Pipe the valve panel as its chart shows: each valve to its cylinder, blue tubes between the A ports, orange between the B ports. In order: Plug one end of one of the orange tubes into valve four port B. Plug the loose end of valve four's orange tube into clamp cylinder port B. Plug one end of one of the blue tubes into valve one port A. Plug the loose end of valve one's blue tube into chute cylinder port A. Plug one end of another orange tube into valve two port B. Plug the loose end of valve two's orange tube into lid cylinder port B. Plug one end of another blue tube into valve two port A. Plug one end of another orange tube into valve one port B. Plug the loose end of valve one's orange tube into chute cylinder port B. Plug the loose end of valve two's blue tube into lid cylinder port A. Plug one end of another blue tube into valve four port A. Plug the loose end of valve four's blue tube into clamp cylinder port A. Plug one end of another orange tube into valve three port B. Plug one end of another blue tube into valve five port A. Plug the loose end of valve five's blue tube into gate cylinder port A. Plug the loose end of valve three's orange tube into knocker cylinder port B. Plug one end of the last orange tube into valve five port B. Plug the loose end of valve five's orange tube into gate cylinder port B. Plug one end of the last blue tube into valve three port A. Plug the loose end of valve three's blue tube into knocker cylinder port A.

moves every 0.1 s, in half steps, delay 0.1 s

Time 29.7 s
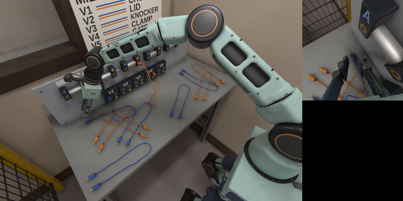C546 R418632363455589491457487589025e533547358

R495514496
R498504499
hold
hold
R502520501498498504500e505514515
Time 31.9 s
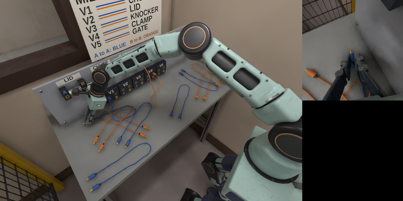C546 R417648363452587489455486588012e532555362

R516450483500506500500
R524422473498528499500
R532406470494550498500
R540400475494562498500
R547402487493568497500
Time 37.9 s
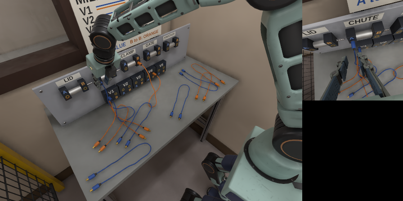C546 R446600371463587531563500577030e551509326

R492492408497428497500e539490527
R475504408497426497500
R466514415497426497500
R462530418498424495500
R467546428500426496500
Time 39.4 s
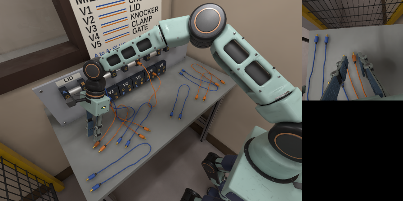C546 R435635333475591468420499560030e536543359

hold
hold
R499520497512506492500
R500540496522510483500e462498456
R498546495519508486500
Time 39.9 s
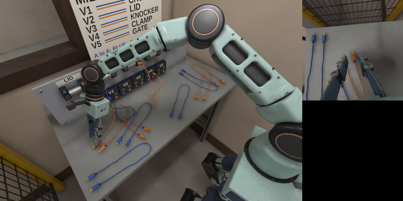C546 R435639333480595476422500562030e531543354

R499542502512504492500
R501534503
R501526498
hold
R500502500
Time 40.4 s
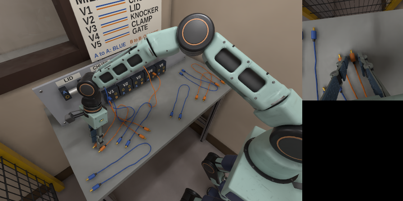C546 R435648333483597481423499564030e527546352

hold
hold
R500500500500500500470
hold
hold
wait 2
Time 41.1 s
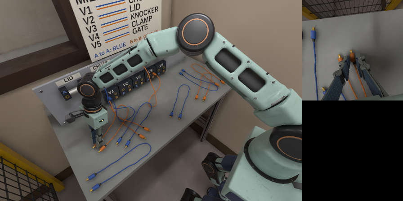C546 R435648333483597481423499564012e527546352

hold
R500486500
R500460500500502500500
R500424500500512500500
R500394500497528501500
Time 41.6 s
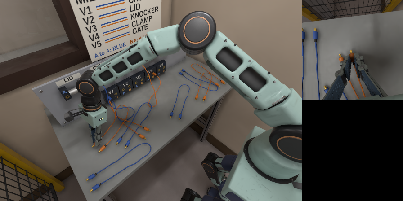C546 R435641333482597481424499565012e530541350

R501376503497540501500
R503374508497546501500
R517382522497550503500
R539398546497550503500
R563428569497550503500
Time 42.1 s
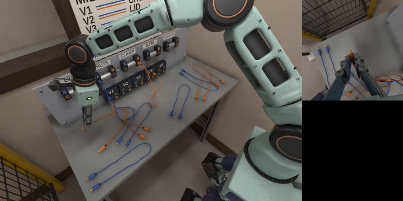C546 R437612335474596487453499588012e540524343

R575466585498550504500e581446492
R584488595498550504500
R585498593498548504500
R586500596499550502500
R584502595501550503500
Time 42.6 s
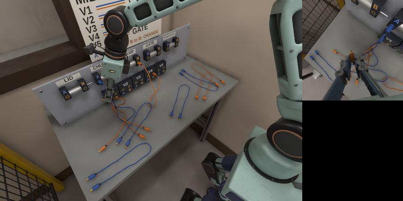C546 R457602358466594500499500600012e562509339

R582508596501550503500
R576516598501550503500
R556536596502548501500
R530566595504550502500
R500590584504550502500
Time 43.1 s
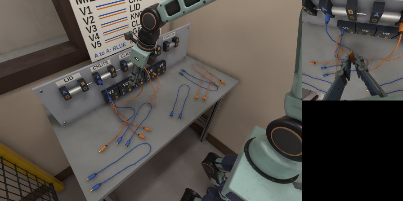C546 R479608388467593518550501587012e569506337

R475600567506548502500
R464594552506540502500
R464578539504524502500
R472558527504510502500
R480542518
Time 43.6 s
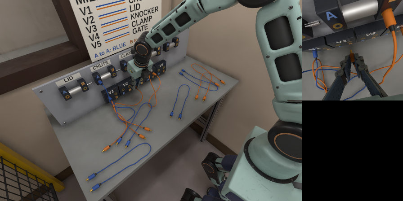C546 R473632404474592530576501565012e550518345

R487522510
hold
hold
hold
hold
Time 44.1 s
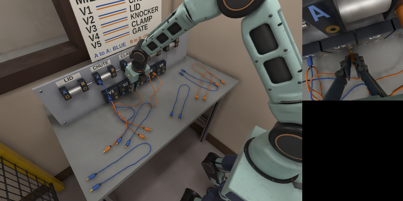C546 R471636406474591531576500564012e548520346

hold
hold
hold
R496502505
R492502510
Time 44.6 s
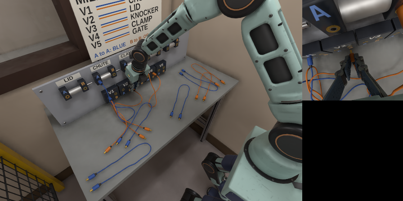C546 R471636406474591531576500565012e548520346

R490502513
R490500513502500501500
R488498513e499510513
R486496518e498512514
R483496521
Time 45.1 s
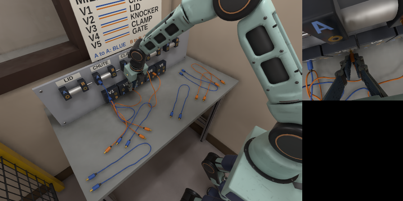C546 R468636409474592531576500565012e547523349

R479496524
hold
R488498514
R495498507
R503500497
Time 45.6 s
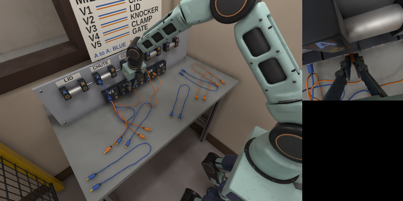C546 R467636410475592530576500565012e546525350

R504500495
hold
hold
R503498499498500499518
hold
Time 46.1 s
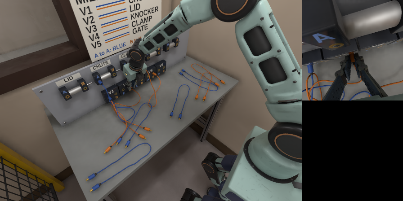C546 R467636410473591531576500565012e547523349

hold
R501500498
R503502497
R505498493
R510478487
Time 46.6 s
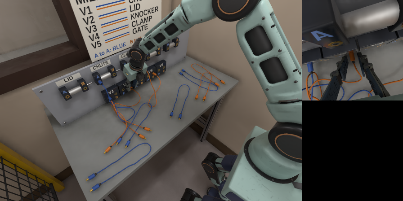C546 R468636409474591531576500565030e547523349

R517454479500496500500
R529424466500480500500
R537408452500460500500
R537402437500446500500
R525414424498440499500
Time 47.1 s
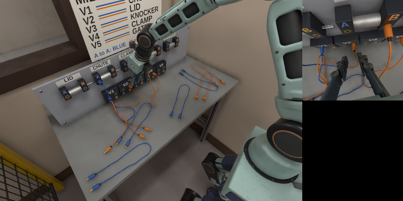C546 R476616398466591524557499582030e565510342

R500442405498436499500
R477474391498436499500
R457506389498436499500
R446526389498436499500
R444536395498436499500e474536554
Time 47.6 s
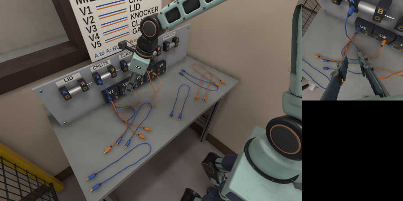C546 R471610372460591504506499600030e573507340

R442538394497436501500
R442540394497436501500
R444540395497436501500
R448548394499436502500
R454554406499442502500
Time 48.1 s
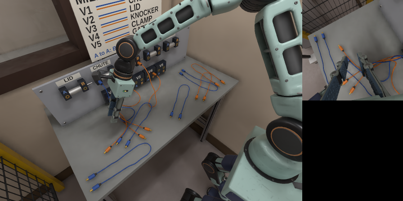C546 R455621343466592479447500585030e561519354

R468556424500452500500
R483554447500464500500
R493544469499480502500
R498532484499492502500
R500516494
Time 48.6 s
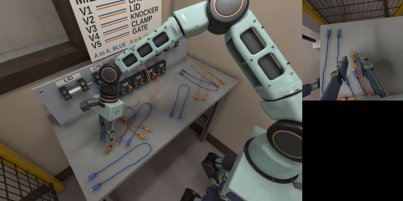C546 R449635327475591468421500561030e545534360

R501504498
hold
hold
R502520501
R501540503
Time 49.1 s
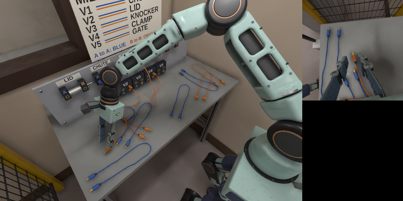C546 R449637327475591468421500561030e545535360

R499546502
R502544501502498501500
R502534501
R500524500
R500512500
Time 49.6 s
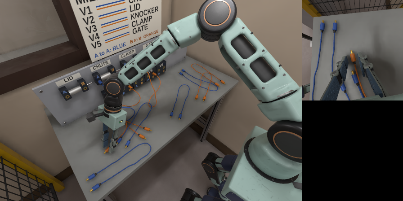C546 R449647327475592469420499560030e542539361

R500504500
hold
hold
R500500500501500498470
hold
hold
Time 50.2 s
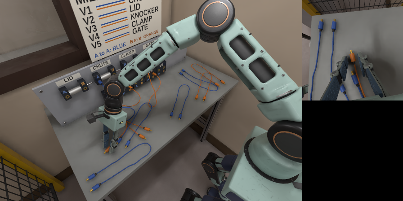C546 R449648327475592469420499561030e541540361

hold
hold
hold
R500486500
R500460500
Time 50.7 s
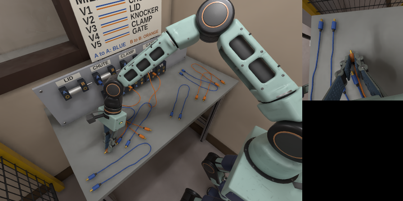C546 R449648327476592469420499561012e541539361

R499436502500514500500
R499418502500538500500
R498412504498556499500e539418447
R496414509498564499500e537420435
R493422517500566500500e530426426
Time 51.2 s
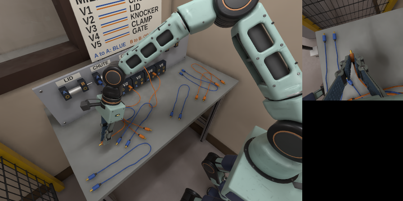C546 R449631328468592476438499579012e548525353

R490424524500566500500e524436421
R489430537501564498500
R485434548501566498500
R482444555500566500500
R478452564500566500500
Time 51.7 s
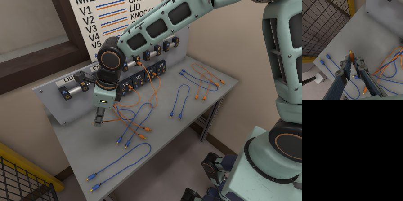C546 R446609338460592501503500600012e554509330

R476464568500566500500
R471474570502566501500
R466486573503566499500
R462498573503568499500
R459512568502554501500
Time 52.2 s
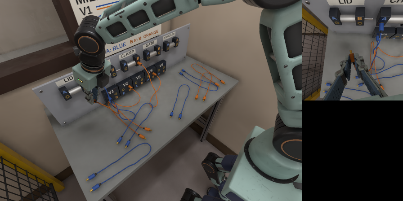C546 R438601357469592524562501579012e541514325

R459522557504530502500
R464524546504512502500
R475520531
R484510517
R494504508
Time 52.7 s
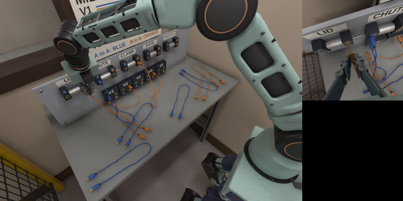C546 R429606369474591531577500564012e530524328

hold
hold
hold
R496500505
R492500510498502499500
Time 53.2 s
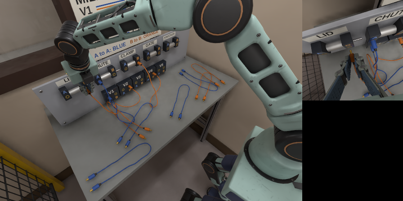C546 R428606370474591531577500564012e530524328

R491500511
R491500511
R488498513
R486496518501500503500
R483496521
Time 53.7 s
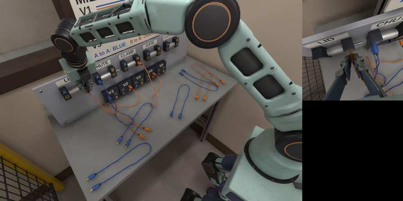C546 R426606373475592530577500564012e527528330

R481494525
R482496523
R487498516
R495500507
R503502499
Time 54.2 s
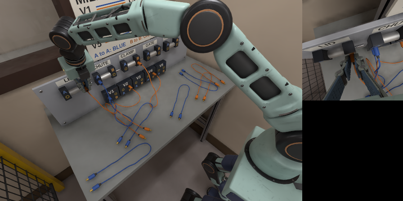C546 R425606374475592530577501564012e526530331

R505500498
hold
R503500499
hold
R503500499499500497518
hold
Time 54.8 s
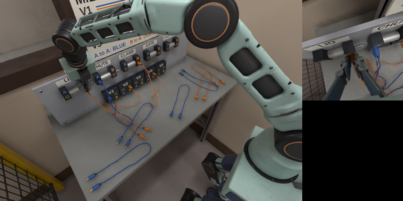C546 R425606374473591531577501564012e527528330

R503500499
hold
R501500498
R503500497
R505498493
